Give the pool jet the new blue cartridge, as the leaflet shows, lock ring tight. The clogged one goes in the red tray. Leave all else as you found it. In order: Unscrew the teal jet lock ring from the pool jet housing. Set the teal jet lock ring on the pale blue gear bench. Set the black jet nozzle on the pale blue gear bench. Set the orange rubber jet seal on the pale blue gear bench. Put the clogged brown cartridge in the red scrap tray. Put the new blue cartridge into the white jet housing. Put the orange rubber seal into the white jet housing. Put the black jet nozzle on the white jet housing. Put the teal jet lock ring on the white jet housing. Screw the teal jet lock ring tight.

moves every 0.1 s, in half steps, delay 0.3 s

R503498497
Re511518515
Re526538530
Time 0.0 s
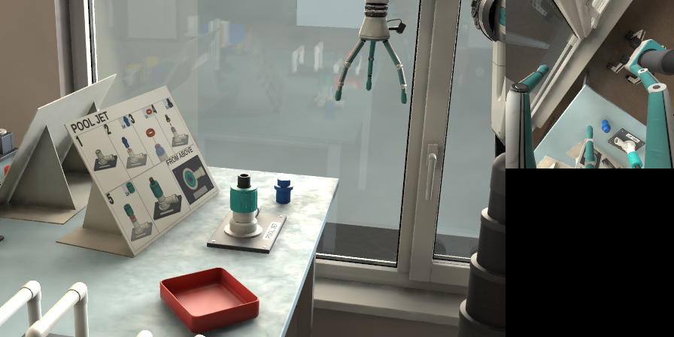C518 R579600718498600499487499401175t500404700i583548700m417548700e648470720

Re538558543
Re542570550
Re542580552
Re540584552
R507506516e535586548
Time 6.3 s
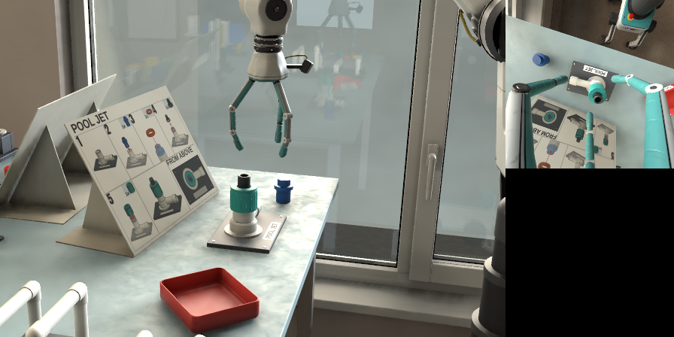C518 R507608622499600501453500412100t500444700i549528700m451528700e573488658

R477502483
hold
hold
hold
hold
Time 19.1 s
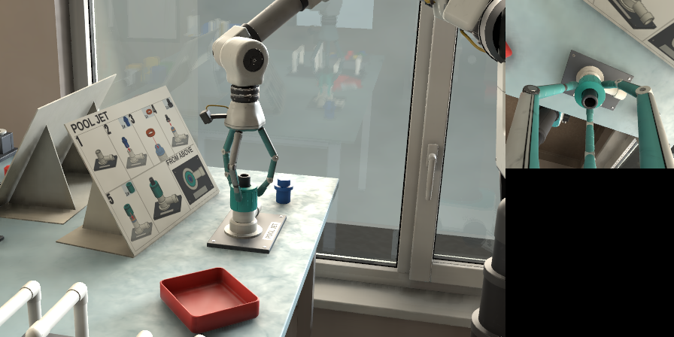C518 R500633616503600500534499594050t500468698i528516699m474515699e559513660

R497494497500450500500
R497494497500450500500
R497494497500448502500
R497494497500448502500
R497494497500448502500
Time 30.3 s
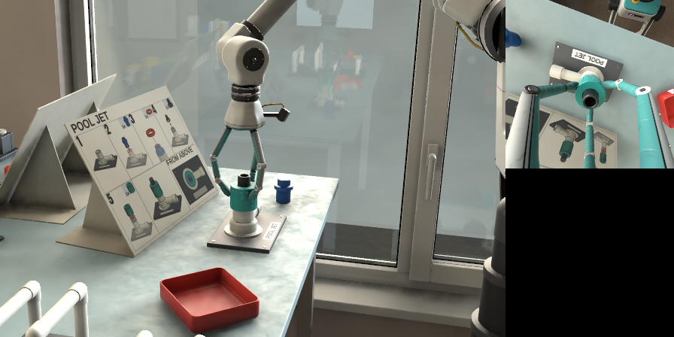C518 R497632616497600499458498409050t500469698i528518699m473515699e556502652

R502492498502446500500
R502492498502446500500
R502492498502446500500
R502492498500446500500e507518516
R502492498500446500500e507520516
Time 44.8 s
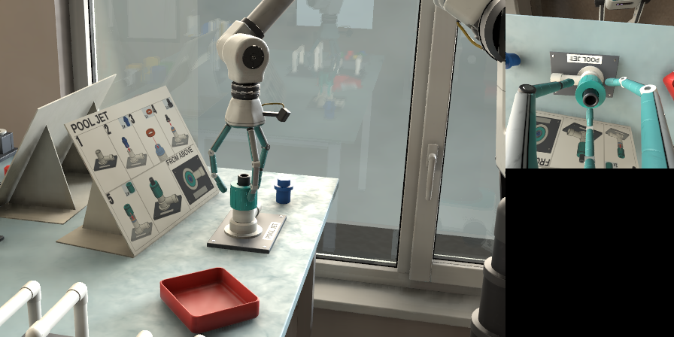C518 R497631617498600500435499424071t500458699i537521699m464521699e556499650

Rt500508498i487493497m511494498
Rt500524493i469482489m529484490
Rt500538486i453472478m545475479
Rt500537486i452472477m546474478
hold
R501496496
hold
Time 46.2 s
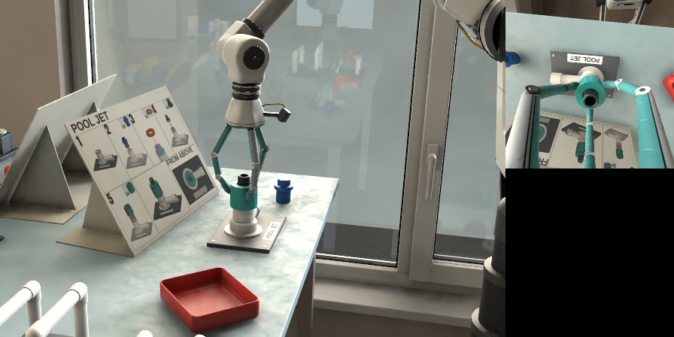C518 R497632617497600500438499422049t500470698i528517699m473515699e556499650

R501494496502454500500
R499494496502450500500
R499494496502448500500e505520515
R501494496500448500500
R501494496500448500500
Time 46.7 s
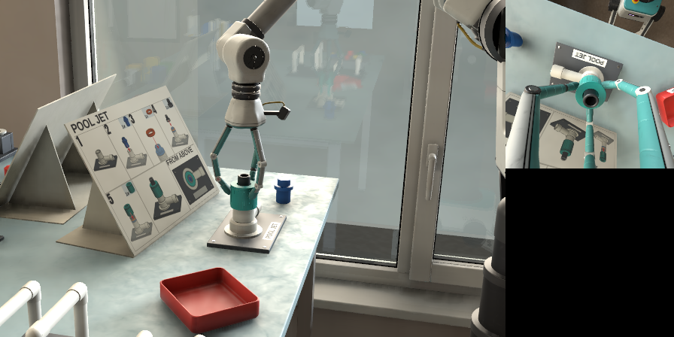C518 R497631616497600499462498408049t500470698i528517699m473515699e557502652

R500494498500448500500
R501494496502446500500
R501492496502446500500t500535488i453470477
R501492496502446500500
R500494498500448500500
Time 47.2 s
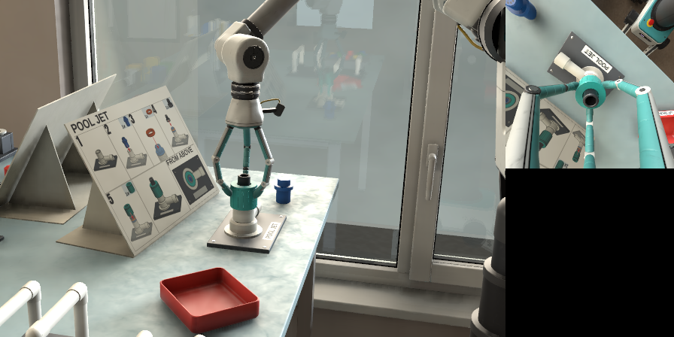C518 R497631616498600498493498400049t500470698i528517699m473515699e558504655

R502494498500448500500
R502494498500446500500
R503494497502446500500e505518513
R503494497502446500500
R503494497502448500500
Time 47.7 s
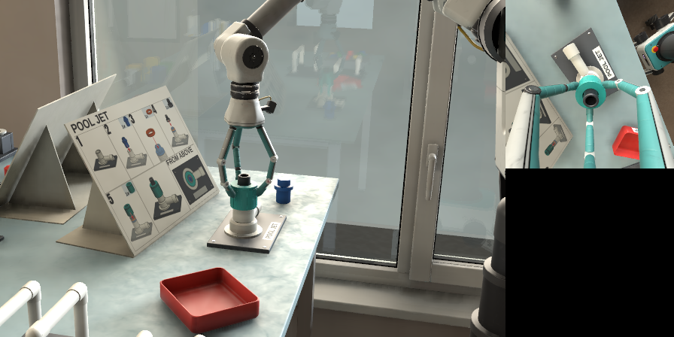C518 R497631615499600497533498406049t500470698i528517699m473515699e558506656

R502494498500448502500
R504492499500446502500
R504492499500446500500
R502492498502446500500
R502492498502448500500i454470477m547475477
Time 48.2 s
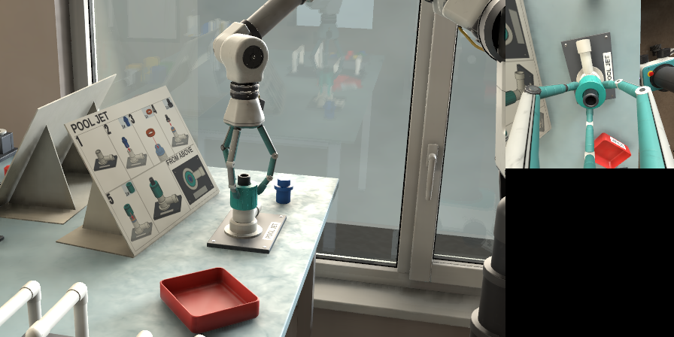C518 R497631615499600497562498421049t500470698i528517699m473515699e559508658

R502492498502448502500
R502492498500448502500
R502492498500446500500
R502492500500446500500e508514512
R502492500502446500500e508514512
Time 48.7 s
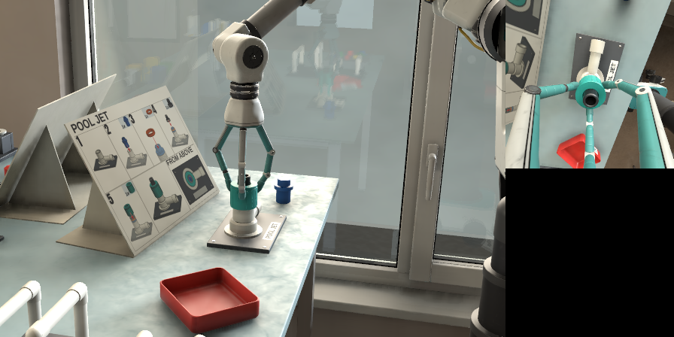C518 R497631615500600497586498449049t500470698i528517699m473515699e559510659

R502492500502446502500
R502492500502448502500
R502492500500448500500
R502492500500448500500
R502492500500446500500
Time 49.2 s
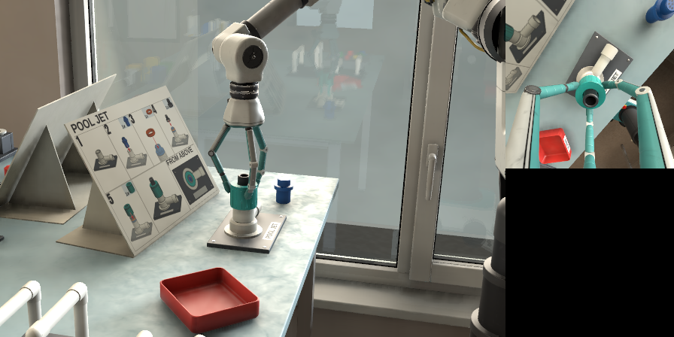C518 R498631614501600497599498483049t500470698i527517699m473515699e560512660

R502492500500446502500e500494498
R502492500500446502500e499490496
R502492500502450502500e500494498
R500492500502452502500i455469477m548476477
R500492500502458500500
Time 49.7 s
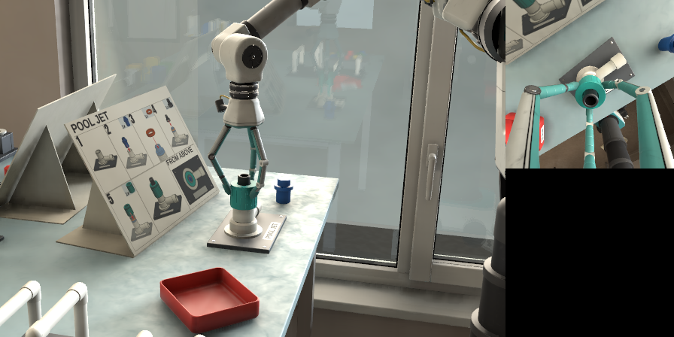C518 R498631614502600498598498519049t500470698i527517699m473515699e560513660

R500492500500464500500
R500492500500472500500
R500492502500480502500
R500492502500488502500
hold
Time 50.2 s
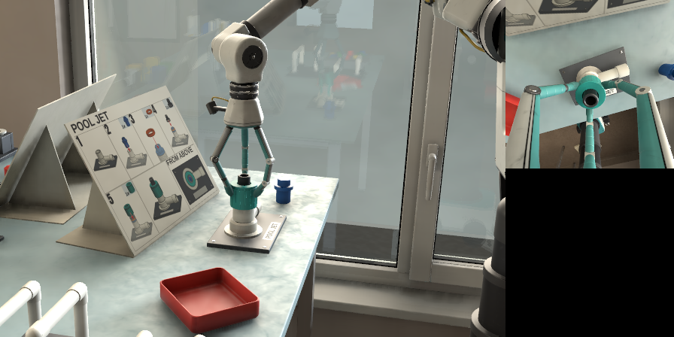C518 R499631614503600499588498548049t500470698i528516699m473515699e559512660

hold
hold
hold
R500492502502496502500
R500492502502490502500
R500492502500484500500
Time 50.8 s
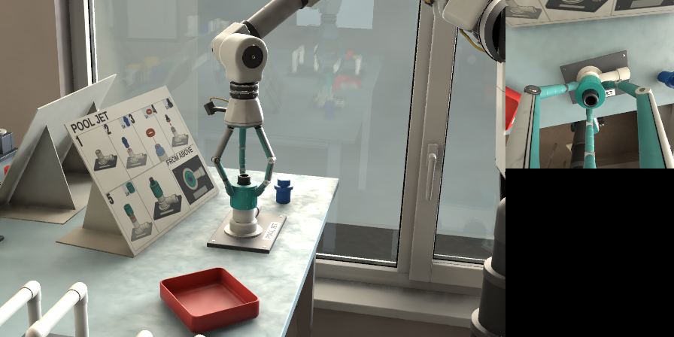C518 R499631615503600498584499554049t500470698i528516699m473515699e560512660

R500490502500476500500
R500490502500470500500
R500490502500462502500t500534489
R502490502500458502500e504492501
R502490502500454502500e502490498
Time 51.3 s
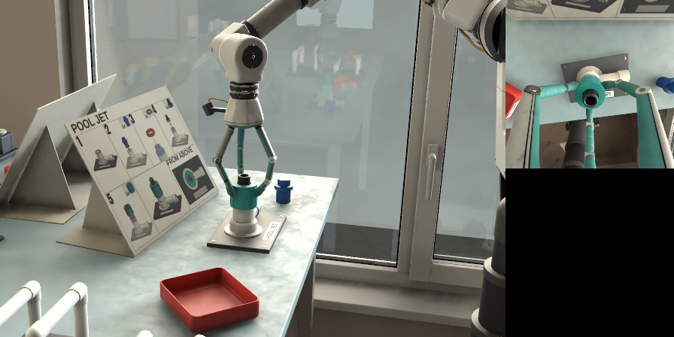C518 R499631615503600499578498562049t500470698i528516699m473515699e560513660

R500490502502450502500
R500492500502448502500
R500490502500448502500
R500490502500450500500
R500490502500450500500
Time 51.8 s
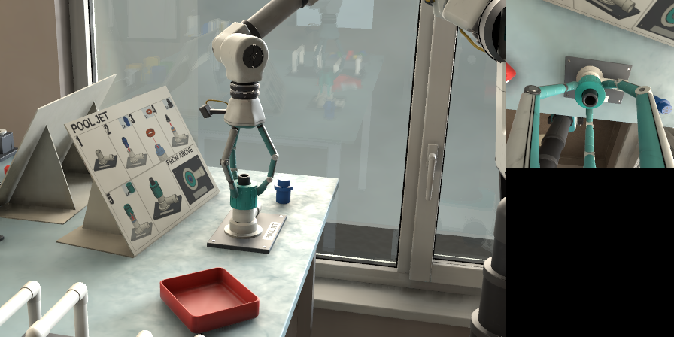C518 R499631615503600500556499583049t500469698i528516699m473515699e560512660

R500490502500450500500
R500490502500448502500
R500490502500448502500
R498490500500448502500e499490496
R498490500502450500500e495490493
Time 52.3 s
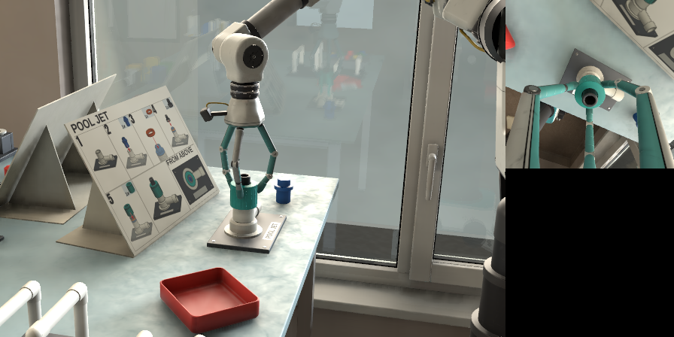C518 R500631616503600500521499598049t500469698i528515699m474514699e560512660

R498490500502450500500
R498490500500448500500
R498490500500448502500
R498490498500448502500
R498490498500450502500
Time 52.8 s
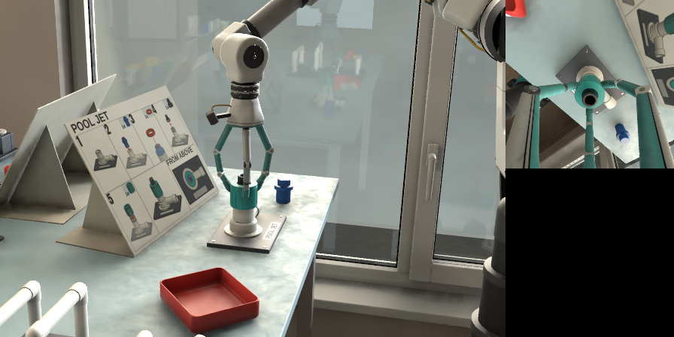C518 R500631616503600502489499599049t500469698i528515699m474514699e560511660

R498490498500450500500
R498490498500450500500
R498490498500448500500
R498490498500448502500e499492496
R498490498500448502500
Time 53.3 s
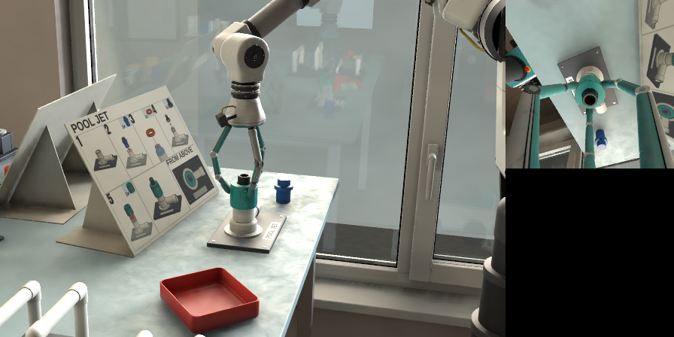C518 R499631617502600502455499589049t500469698i528515699m474514698e560512660

R498490498500448502500t500536488i453472477m546476477
R498490498500448500500
R498490498500450500500
R498490498500450500500
R498490498500450500500
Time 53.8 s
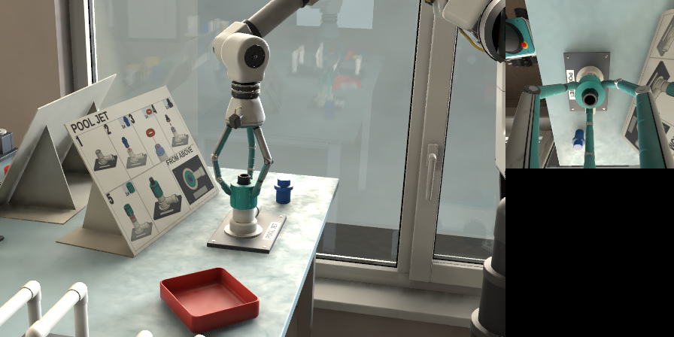C518 R499631617501600502427499568049t500469698i528515699m474514698e560511660

R498490498500448500500
R498490498500448500500
R498490498500448502500m545475478
R500490498500448502500
R501490496500450502500
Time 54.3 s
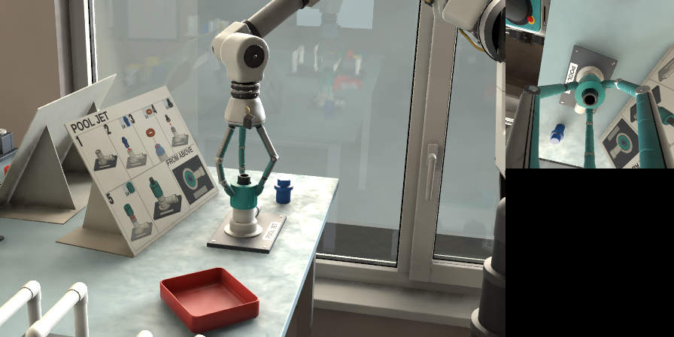C518 R498631617500600502406500535049t500469698i529515699m474514698e560513661

R501490496502452500500
R501490496502454500500
R501490496500460500500e505510507
R501490496500466500500e506514510
R500490498500472500500
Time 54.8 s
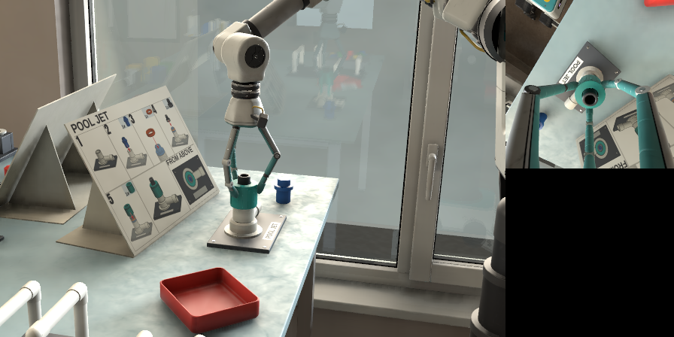C518 R498631617499600502400499505049t500469698i528515699m474514698e561513661

R501490496500478500500
hold
hold
hold
hold
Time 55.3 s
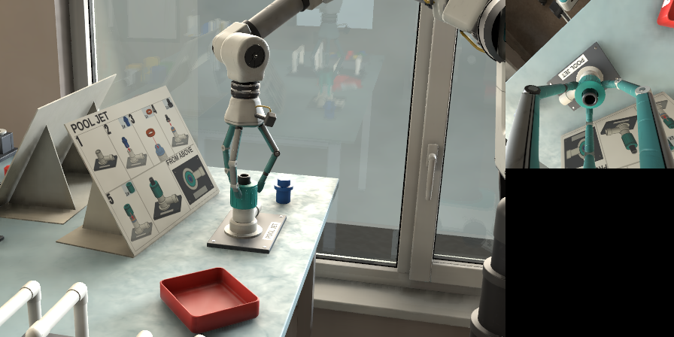C518 R498631617499600502401499483049t500469698i528515699m474514698e561515662

R501492496t500527492i464478485m535481485
R501494496t500509498i487492497m513493497e497492495
Rt500499500i501500500m499500500
Rt500499500i501501500m499501500
Rt500499500i501501500m499502500
R502498498i502501500m499502500
Rt500496500i505503500m495504500
